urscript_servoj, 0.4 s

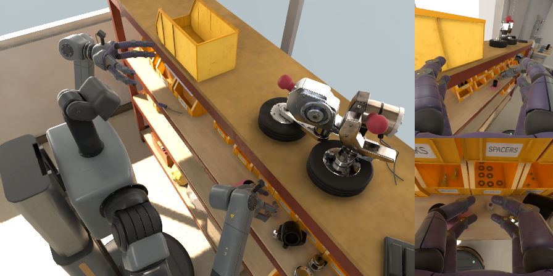R joints -16 57 10 144 -146 77 -52, 530 -248 91, 71 -4 -71, 0 -100 6, 31, tips 22 -25 176, 22 25 176, -22 25 176, -22 -25 176. L joints -5 29 70 142 -60 87 -106, 324 281 468, 69 -72 -7, -72 -70 3, 151, tips 22 88 176, 22 -88 176, -22 -88 176, -22 88 176. Torso joints 630. Camera 37 -642 1143, 34 56 -76, 85 -52 0
servoj([-0.2727, 1.0011, 0.1798, 2.5049, -2.5534, 1.3392, -0.9068]) # right
rq_move(203) # right
set_thumb([0.022, -0.025, 0.176]) # right
set_index([0.022, 0.025, 0.176]) # right
set_middle([-0.022, 0.025, 0.176]) # right
set_ring([-0.022, -0.025, 0.176]) # right
servoj([-0.0860, 0.5090, 1.2295, 2.4760, -1.0529, 1.5252, -1.8418]) # left
rq_move(0) # left
set_thumb([0.022, 0.088, 0.176]) # left
set_index([0.022, -0.088, 0.176]) # left
set_middle([-0.022, -0.088, 0.176]) # left
set_ring([-0.022, 0.088, 0.176]) # left
set_torso([0.630])

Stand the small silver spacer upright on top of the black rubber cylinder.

servoj([-0.3072, 0.9218, 0.1173, 2.4609, -2.8228, 1.2309, -0.7527]) # right
servoj([-0.0859, 0.5102, 1.2299, 2.4759, -1.0525, 1.5253, -1.8409]) # left
